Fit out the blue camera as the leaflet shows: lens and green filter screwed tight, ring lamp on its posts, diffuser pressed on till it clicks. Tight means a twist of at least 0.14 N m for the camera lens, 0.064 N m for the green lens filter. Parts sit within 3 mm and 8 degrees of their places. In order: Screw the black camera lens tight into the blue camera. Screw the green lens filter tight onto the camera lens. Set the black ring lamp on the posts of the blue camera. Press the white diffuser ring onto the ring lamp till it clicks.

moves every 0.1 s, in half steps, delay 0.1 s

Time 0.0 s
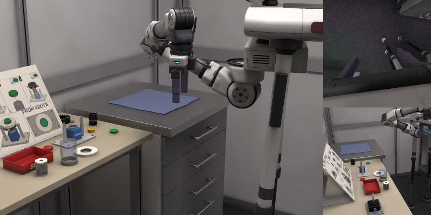C517 R514601593500600500525500597110e495572677

hold
B502502498
B508507492
B516515484
B524523476
B531529470
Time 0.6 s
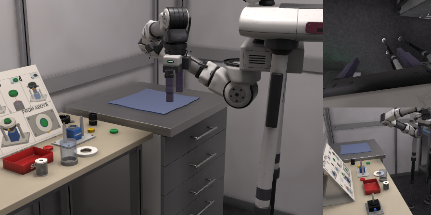C517 R505601595499600500529500596110e490572679

B537533464
B542537460
B544539458
B544539457
B542538458
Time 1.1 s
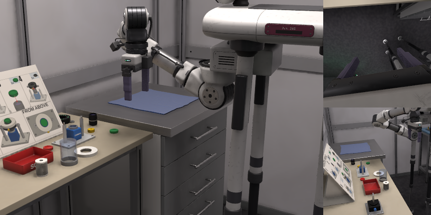C517 R474601600500600500542500591110e471572687

B539535461
B535531466
B529526472
B522520478
B514513486
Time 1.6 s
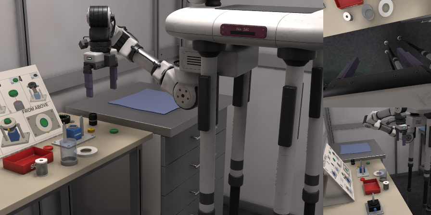C517 R449601610500600500553500585110e457572695

hold
hold
hold
hold
hold
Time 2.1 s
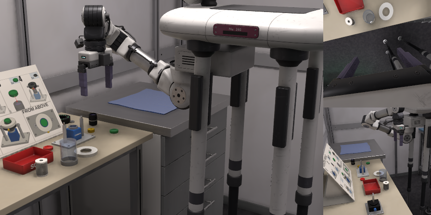C517 R449601610500600500554500584110e457572696

R495508526
R491518553
R485528583e541532572
R481536600500500500460e565526587
R480538610500500500460e589514590
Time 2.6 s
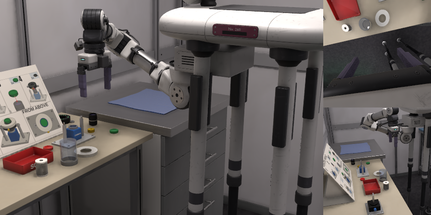C517 R445607628500600500553500584110e464578709

R480538612500500500460e596512583
R482538613e600510571
R480538612500500500460e593518560
R480538612502500500470e592512550
R480538612e585514541
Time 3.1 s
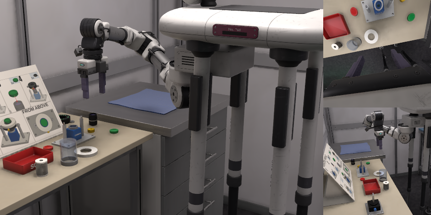C517 R440616655500600499553501585063e489582728

R480538612e585504531
R480538612e575516528
R478538612e561526524
R478538612e558510516
R478538612e553504511
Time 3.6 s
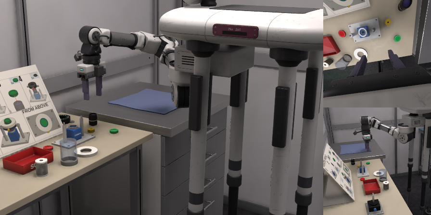C517 R433628688500600500553500585062e508586735

R480536612e541518511
R478540612e529532512
R478542612500502500500
R478548606
R482556596
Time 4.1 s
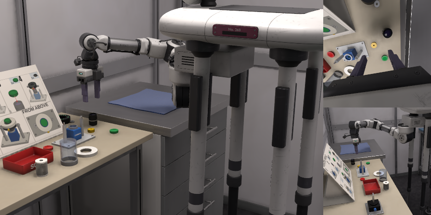C517 R428639717501600500554500584062e515593738

R485562567
R492558533
R495536509
R498512502
hold
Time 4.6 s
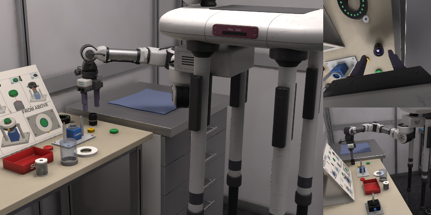C517 R427649723501600500554500584062e516599739

hold
hold
R504514501500500502500
R510528503500500502490
R507540505
R502542502
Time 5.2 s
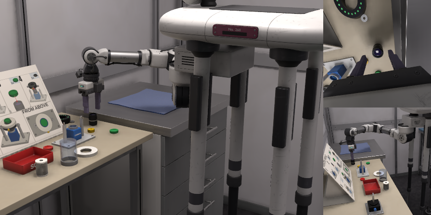C517 R428654724500600500554500584062e518602739

R500542498
R500536500
R500520500
R500508500
hold
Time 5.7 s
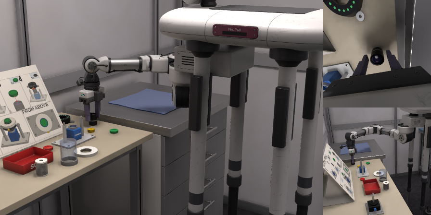C517 R428661724500600500554500584052e518605740

hold
R500500500500500500476
hold
hold
hold
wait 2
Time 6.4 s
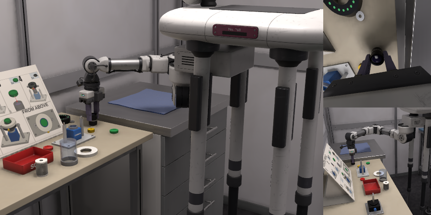C517 R428661724500600500554500584034e518605740

hold
hold
R500474500500490500500
R500446498500478500500
R497416490500462500500
R493400477500452500500
